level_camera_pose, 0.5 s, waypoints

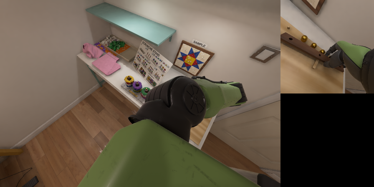R 569 765 367, 8 99 -10, 66 2 75, 39, tips 15 40 125, 24 76 128, 4 112 125, -10 41 66. Base. Head -58 60. Camera 1562, 0 87 50, 100 0 0
R642691342508599490566502575039t500500500i500500500m500500500r500500500 B500500500 E500500

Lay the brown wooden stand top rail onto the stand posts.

R642690341508599490566503575024t503519493i498483497
